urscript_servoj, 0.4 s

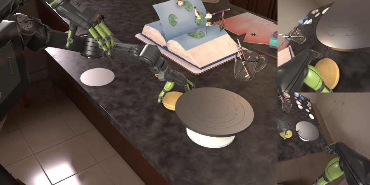R joints 139 12 -89 103 -78 91 -89, 359 44 379, 0 0 -100, 100 0 0, 96, tips 15 -12 123, 21 106 124, 4 106 125, -13 107 122, -28 104 102. L joints 47 44 -43 90 31 -80 53, 585 329 28, -1 0 -100, -92 -40 0, 96, tips 15 18 120, 21 -108 123, 4 -112 122, -13 -113 119, -28 -109 98. Torso joints 474. Camera 644 -732 794, -16 81 -57, 98 18 -1
servoj([2.4313, 0.2124, -1.5532, 1.7993, -1.3530, 1.5847, -1.5513]) # right
rq_move(0) # right
set_thumb([0.015, -0.012, 0.123]) # right
set_index([0.021, 0.106, 0.124]) # right
set_middle([0.004, 0.106, 0.125]) # right
set_ring([-0.013, 0.107, 0.122]) # right
set_little([-0.028, 0.104, 0.102]) # right
servoj([0.8277, 0.7725, -0.7567, 1.5777, 0.5361, -1.3982, 0.9267]) # left
rq_move(0) # left
set_thumb([0.015, 0.018, 0.120]) # left
set_index([0.021, -0.108, 0.123]) # left
set_middle([0.004, -0.112, 0.122]) # left
set_ring([-0.013, -0.113, 0.119]) # left
set_little([-0.028, -0.109, 0.098]) # left
set_torso([0.474])

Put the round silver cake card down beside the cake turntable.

servoj([2.4535, 0.3069, -1.5245, 1.8087, -1.3247, 1.6317, -1.6275]) # right
servoj([0.7934, 0.9043, -0.6805, 1.7606, 0.6246, -1.4870, 0.9344]) # left
set_index([0.021, -0.112, 0.121]) # left
set_middle([0.004, -0.112, 0.121]) # left
set_ring([-0.013, -0.114, 0.118]) # left
set_little([-0.029, -0.110, 0.098]) # left
